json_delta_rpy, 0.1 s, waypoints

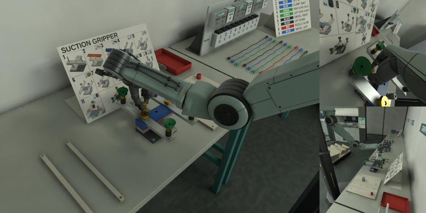R 362 -573 77, -10 6 -99, -79 -61 4, 8, tips 18 37 148, 21 75 150, 8 54 76, -13 52 67. Base. Camera 611 143 669, -32 -71 -62, -93 36 6

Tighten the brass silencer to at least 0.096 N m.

{"arm": {"position": {"x": -0.8, "y": 0.3, "z": 0.2}, "rotation": {"roll": 0.2, "pitch": 0.0, "yaw": 0.9}, "grip": 0.08, "thumb": {"thumb_x": 0.8, "thumb_y": -0.1, "thumb_z": -0.2}, "index": {"index_x": 0.0, "index_y": 0.7, "index_z": 0.0}, "middle": {"middle_x": 0.0, "middle_y": -0.3, "middle_z": 0.3}, "ring": {"ring_x": 0.0, "ring_y": 0.1, "ring_z": 0.0}}, "base": {"forward": 0.2, "left": 0.0, "turn_left": 0.1}}
